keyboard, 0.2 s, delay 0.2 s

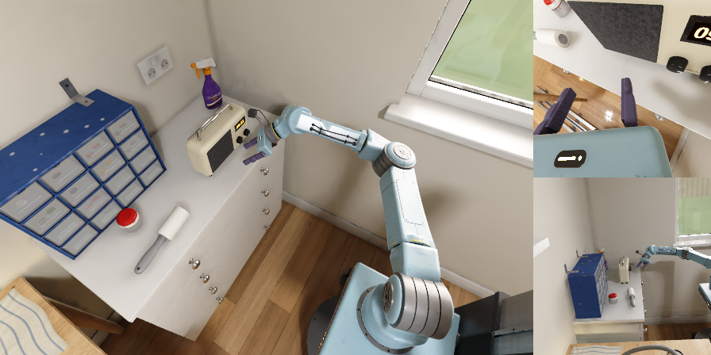R -77 683 634, -84 53 -10, -3 13 99, 71. Base. Camera 1607, -1 81 59, 100 2 0

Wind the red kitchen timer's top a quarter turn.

> a1 r5 s3 i2 q1
